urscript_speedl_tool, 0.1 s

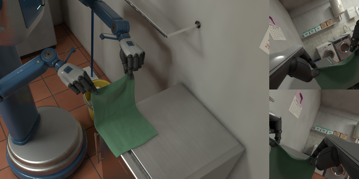R -150 1098 943, 63 72 -29, 44 -64 -64, 0, tips 21 54 178, 25 73 179, 9 64 89, -14 61 79, -31 59 72. L 23 1096 1057, 7 82 -56, -47 53 71, 0, tips 23 -53 177, 24 -73 178, 9 -64 89, -15 -61 79, -31 -59 73. Camera 2176, 3 75 66, 100 -4 0

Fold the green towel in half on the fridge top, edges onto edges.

speedl(in_tool([-0.041, 0.045, 0.095, 0.26, -0.01, 0.09]), a=5) # right
rq_move(255) # right
set_thumb([0.000, 0.000, 0.000]) # right
set_index([0.000, 0.000, 0.000]) # right
set_middle([0.000, 0.000, 0.000]) # right
set_ring([0.000, 0.000, 0.000]) # right
set_little([0.000, 0.000, 0.000]) # right
speedl(in_tool([-0.019, -0.065, 0.088, -0.15, 0.06, -0.08]), a=5) # left
rq_move(255) # left
set_thumb([0.000, 0.000, 0.000]) # left
set_index([0.000, 0.000, 0.000]) # left
set_middle([0.000, 0.000, 0.000]) # left
set_ring([0.000, 0.000, 0.000]) # left
set_little([0.000, 0.000, 0.000]) # left
